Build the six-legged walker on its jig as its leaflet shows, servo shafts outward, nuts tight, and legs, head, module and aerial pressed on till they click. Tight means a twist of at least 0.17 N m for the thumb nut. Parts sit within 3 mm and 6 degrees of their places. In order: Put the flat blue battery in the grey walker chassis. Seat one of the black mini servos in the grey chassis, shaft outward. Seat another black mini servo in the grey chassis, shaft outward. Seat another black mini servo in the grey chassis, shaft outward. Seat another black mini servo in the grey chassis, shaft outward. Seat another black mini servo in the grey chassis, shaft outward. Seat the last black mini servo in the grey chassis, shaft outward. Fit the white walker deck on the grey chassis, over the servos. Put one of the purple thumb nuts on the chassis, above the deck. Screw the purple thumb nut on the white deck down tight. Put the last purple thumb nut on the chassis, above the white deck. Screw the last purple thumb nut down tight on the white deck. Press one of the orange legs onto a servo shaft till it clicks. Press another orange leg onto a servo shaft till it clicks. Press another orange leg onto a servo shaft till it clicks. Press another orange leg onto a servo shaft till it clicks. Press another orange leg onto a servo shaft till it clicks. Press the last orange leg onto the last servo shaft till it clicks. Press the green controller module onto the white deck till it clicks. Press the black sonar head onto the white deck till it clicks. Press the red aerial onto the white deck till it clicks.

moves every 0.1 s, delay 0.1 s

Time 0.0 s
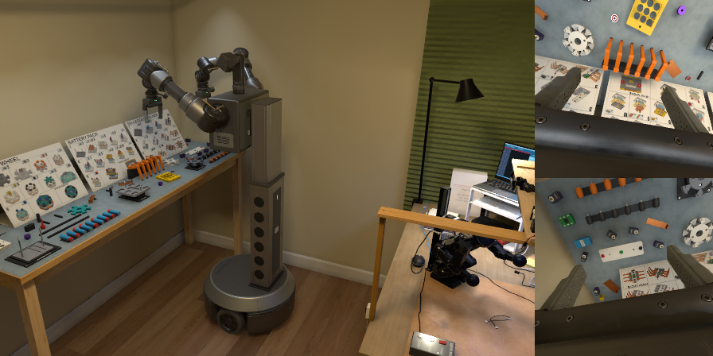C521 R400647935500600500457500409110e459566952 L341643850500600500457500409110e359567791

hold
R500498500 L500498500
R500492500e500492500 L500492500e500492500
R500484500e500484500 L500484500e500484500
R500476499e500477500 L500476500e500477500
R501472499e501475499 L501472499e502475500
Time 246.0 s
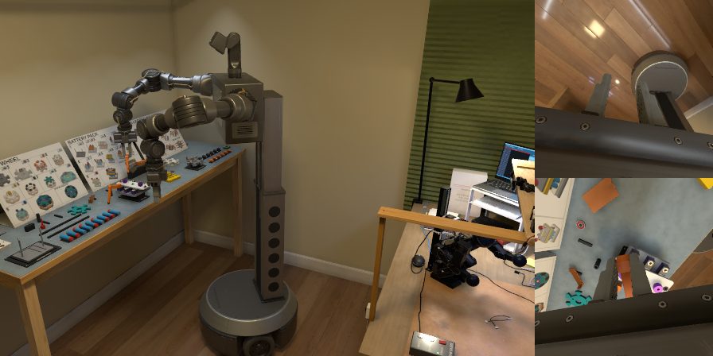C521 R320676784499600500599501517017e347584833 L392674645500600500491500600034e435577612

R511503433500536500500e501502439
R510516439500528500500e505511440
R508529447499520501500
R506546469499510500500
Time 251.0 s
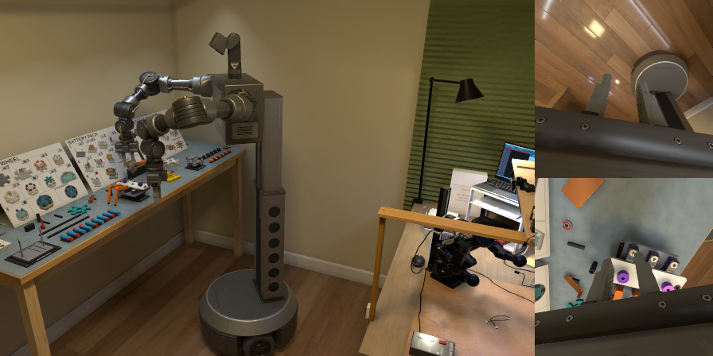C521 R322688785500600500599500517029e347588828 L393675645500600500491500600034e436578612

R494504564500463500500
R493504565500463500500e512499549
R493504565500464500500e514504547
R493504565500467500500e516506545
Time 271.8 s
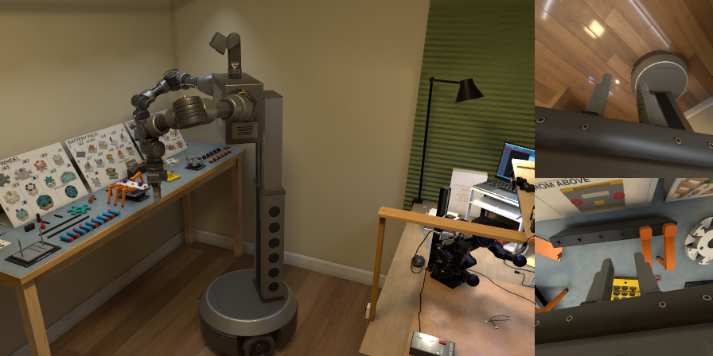C521 R324691853500600500536500593029e367590881 L393674646500600500491500600034e436578612

R500514520
R500510507501500500500
hold
hold
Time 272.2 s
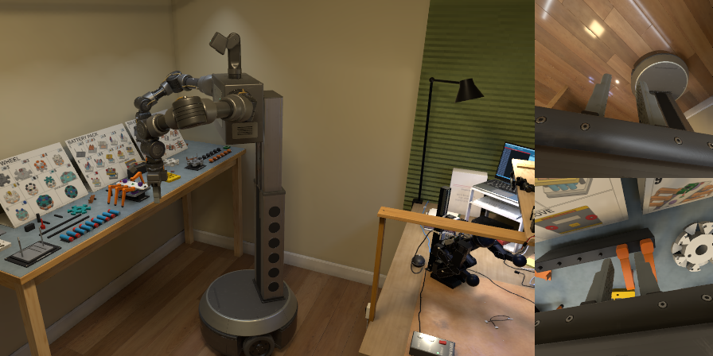C521 R324696861500600500542500591029e370594885 L393675645500600500491500600034e436578612

hold
R500504500
R500509500
R500517500
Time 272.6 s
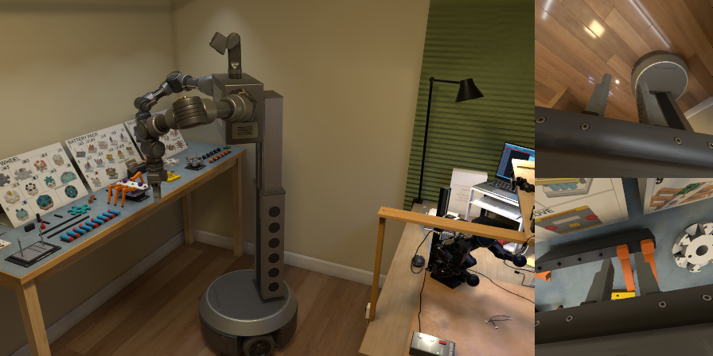C521 R324698861500600500542500591029e369594884 L393675645500600500491500600034e436578612

R499521499
R500519499
R500513499
hold
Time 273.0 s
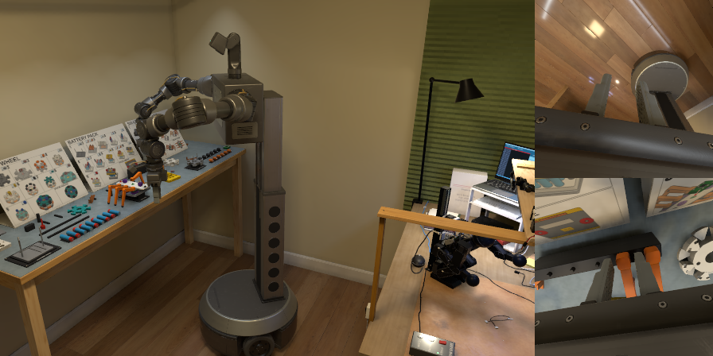C521 R324705861500600500542500591029e368599882 L393675645500600500491500600034e436578612

R500502500
R500500500
hold
R500500500500500500471
hold
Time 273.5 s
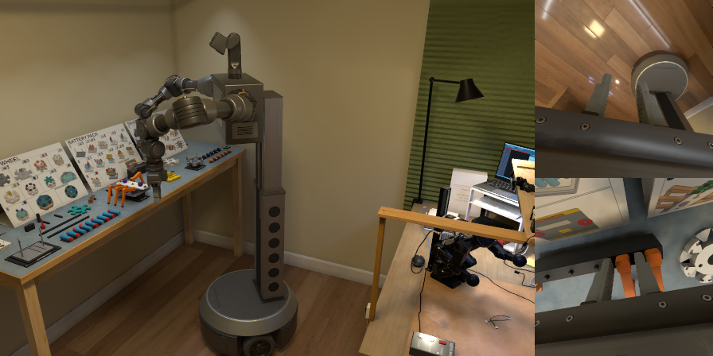C521 R324706861500600500542500591029e368599882 L393675645500600500491500600034e436578612

hold
hold
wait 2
R501491500
R501480500
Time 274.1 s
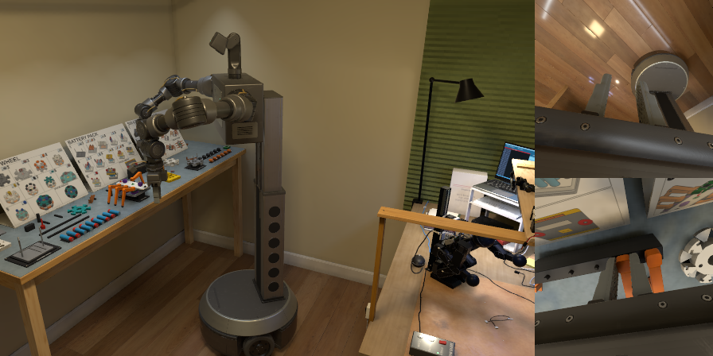C521 R323706861500600500542500591017e368599882 L393675645500600500491500600034e436578612

R500461500e505478509
R501447498e508471510
R502442485500497500500e505470505
R505448469500491499500e499474498
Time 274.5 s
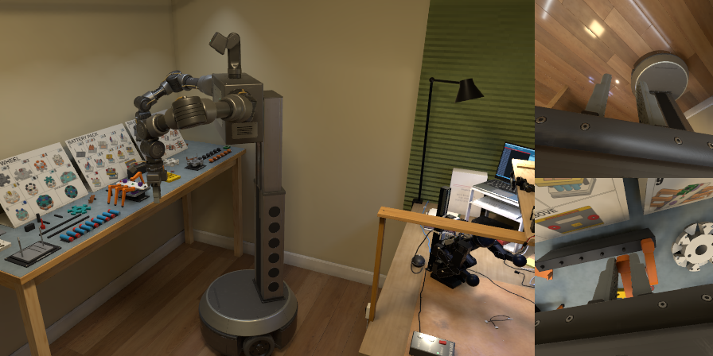C521 R324689860499600500542500591017e371588886 L393675645500600500491500600034e436578612

R506465451500482499500e489481486
R508483438500473499500e480487474
R509495432501465499500
R509498430500461500500
